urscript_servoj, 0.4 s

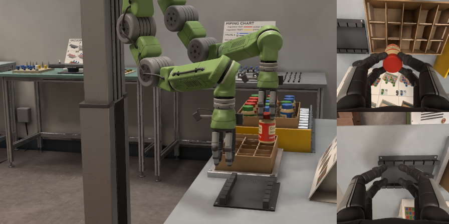R joints 41 -14 38 77 136 126 10, 364 -442 62, 0 -1 -100, 9 100 -1, 24, tips 19 -20 146, 18 20 146, -18 20 146, -18 -20 147. L joints -40 36 -2 72 129 135 73, 489 -137 135, 0 1 -100, 10 100 1, 20, tips 20 17 146, 18 -19 146, -18 -20 146, -18 19 146. Torso joints 847. Base. Camera 454 -1881 474, -17 97 -19, 99 17 -1
servoj([0.7091, -0.2369, 0.6677, 1.3367, 2.3663, 2.1933, 0.1801]) # right
rq_move(207) # right
set_thumb([0.019, -0.020, 0.146]) # right
set_index([0.018, 0.020, 0.146]) # right
set_middle([-0.018, 0.020, 0.146]) # right
set_ring([-0.018, -0.020, 0.147]) # right
servoj([-0.6896, 0.6337, -0.0323, 1.2480, 2.2550, 2.3588, 1.2798]) # left
rq_move(215) # left
set_thumb([0.020, 0.017, 0.146]) # left
set_index([0.018, -0.019, 0.146]) # left
set_middle([-0.018, -0.020, 0.146]) # left
set_ring([-0.018, 0.019, 0.146]) # left
set_torso([0.847])
set_base([0.000, 0.000, 0.0000])

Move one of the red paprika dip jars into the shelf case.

servoj([0.7075, -0.2389, 0.6688, 1.3386, 2.3657, 2.1946, 0.1810]) # right
rq_move(206) # right
set_ring([-0.018, -0.021, 0.146]) # right
servoj([-0.7769, 0.7521, -0.1019, 1.0816, 2.3970, 2.1465, 1.5072]) # left
rq_move(245) # left
set_thumb([0.018, -0.006, 0.135]) # left
set_index([0.018, 0.014, 0.129]) # left
set_middle([-0.018, 0.014, 0.128]) # left
set_ring([-0.018, -0.014, 0.129]) # left
set_base([0.000, 0.000, 0.0002])
